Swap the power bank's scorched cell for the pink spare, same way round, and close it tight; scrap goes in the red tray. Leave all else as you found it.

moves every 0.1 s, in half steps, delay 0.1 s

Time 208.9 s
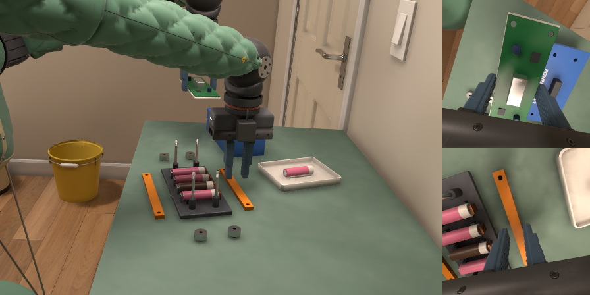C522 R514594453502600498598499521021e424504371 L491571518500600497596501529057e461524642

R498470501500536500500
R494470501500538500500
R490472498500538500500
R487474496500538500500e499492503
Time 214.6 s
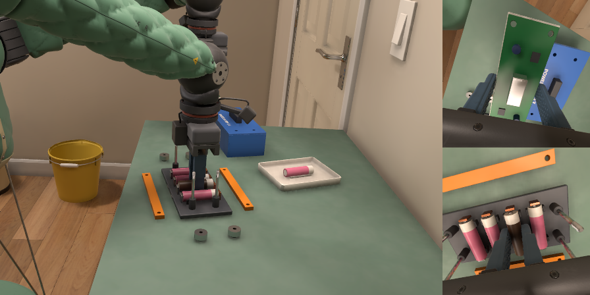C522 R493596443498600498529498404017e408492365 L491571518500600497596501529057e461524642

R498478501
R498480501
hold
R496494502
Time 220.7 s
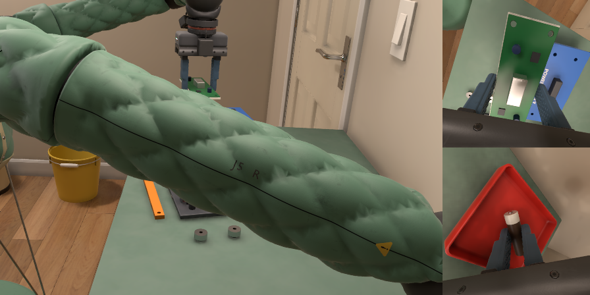C522 R577595311550580467569440460017e430522368 L491571518500600497596501529057e461524642

Re524528512
hold
hold
hold
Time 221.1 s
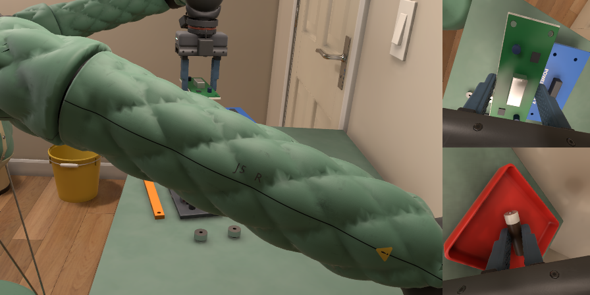C522 R577596311550580467569440460017e431522369 L491571518500600497596501529057e461524642

R495494503
hold
R496494502500500500515
R497494504500500500509
hold
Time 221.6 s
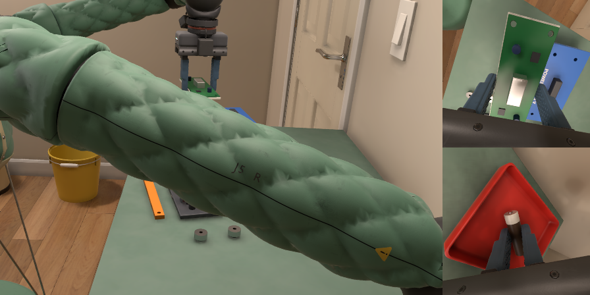C522 R577596310550580467569440460019e431522368 L491571518500600497596501529057e461524642

hold
hold
hold
hold
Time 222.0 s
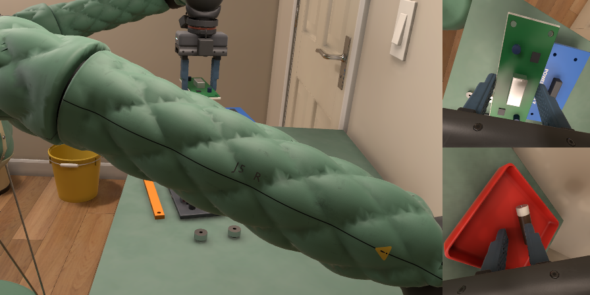C522 R577596311550580467569440460026e431522368 L491571518500600497596501529057e461524642

hold
hold
hold
hold
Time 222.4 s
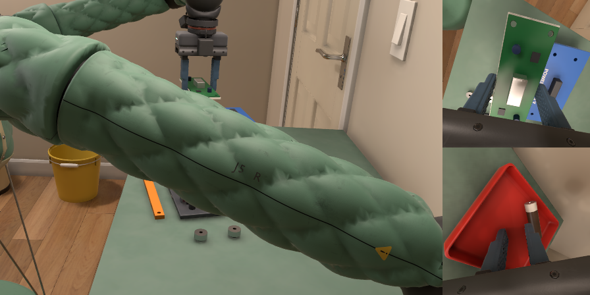C522 R577596311550580467569440460026e431522368 L491571518500600497596501529057e461524642

R496494504
hold
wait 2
R494482505
R490470507
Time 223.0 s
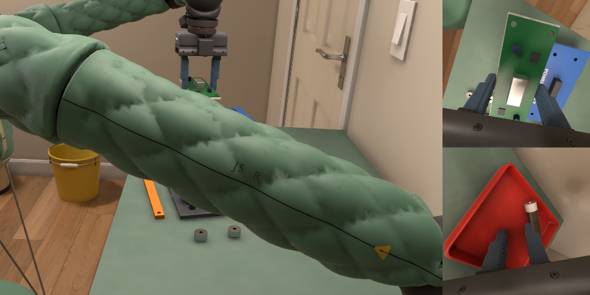C522 R577596311550580467569440460026e431521368 L491571518500600497596501529057e461524642

R488462508
R487462509500500500504
R486462512
R483456515
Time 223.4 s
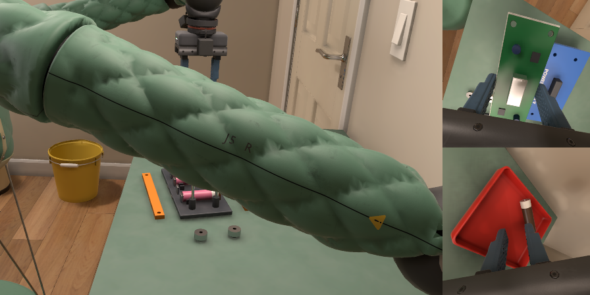C522 R575589312550580467569440460028e428517368 L491571518500600497596501529057e461524642

R479450529
R473448545501502502500e487478500
R468456561504508504500e485484496
R465472573510516506500e492488502
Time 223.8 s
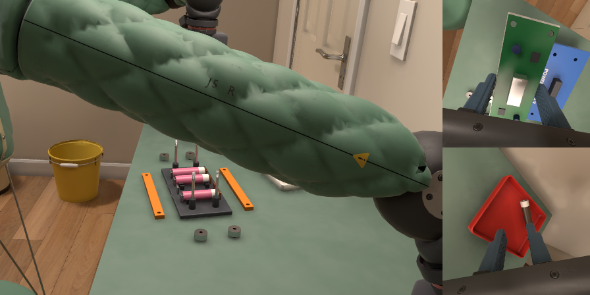C522 R570580319549580467569441459030e422508367 L491571518500600497596501529057e461524642

R466482580513518507500e500494504
R467488581512518510500e505498506
R470490582512518510500e509506504
R472492583513518509500e515504508
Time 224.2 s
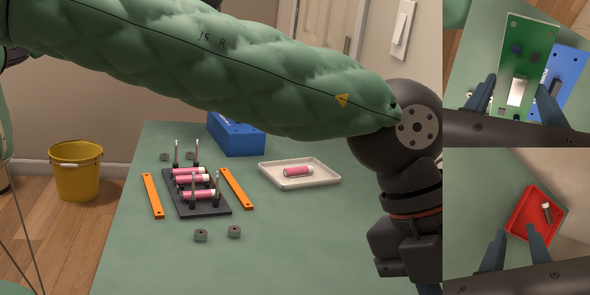C522 R563577336540586468566448445030e416502366 L491571518500600497596501529057e461524642

R473492585513518509500e517504512
R474490587512518510500e518510509
R472494586512518510500e520510512
R472494586513518509500e521500519
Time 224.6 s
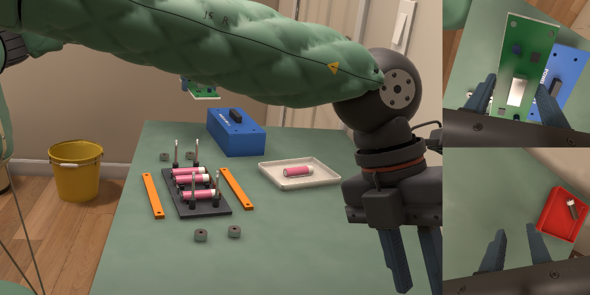C522 R557576353531591471560458432030e415500366 L491571518500600497596501529057e461524642

R472494586513518509500e521510512
R472494581512518510500e521516507
R471496580512518510500
R472494583513518507500
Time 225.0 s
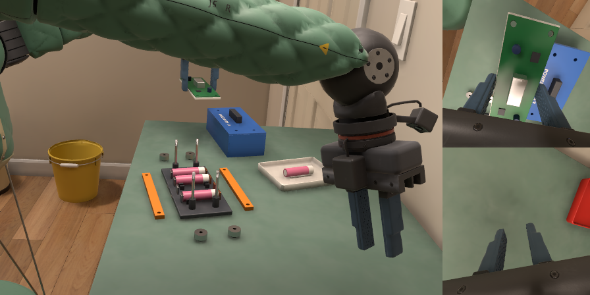C522 R551576371521595476553468421030e415498367 L491571518500600497596501529057e461524642

R472496586513518507500e523504520
R471494584513518509500e524522508
R469494585513518509500e527522509
R471496584512518510500e527508518
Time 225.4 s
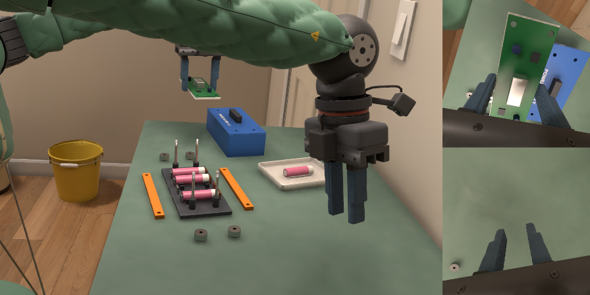C522 R544576389512598482543479412030e416497368 L491571518500600497596501529057e461524642

R472494586512516510500
R473492585513516507500
R474492587513518507500
R474492587513518509500
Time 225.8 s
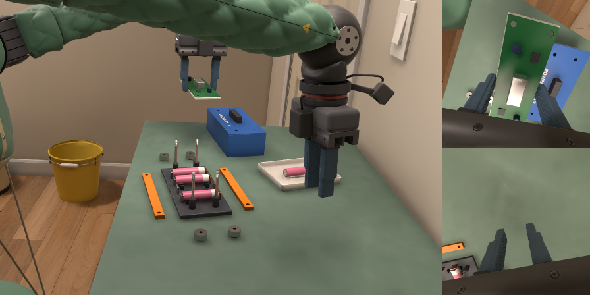C522 R537575410503600491530490405030e418495372 L491571518500600497596501529057e461524642

R472494583511516508500e529510521
R473496581510514506500e529526508
R479496564506508504500e528526506
R485494546
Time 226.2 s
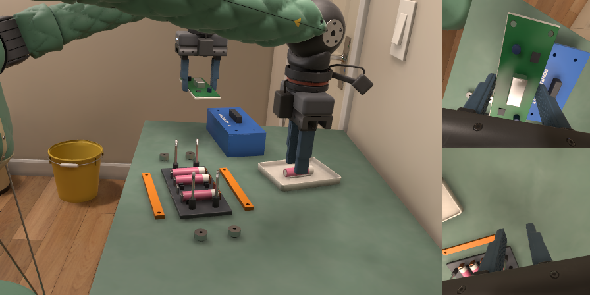C522 R533575425498600497521498402030e420496374 L491571518500600497596501529057e461524642

R490494525
hold
hold
hold
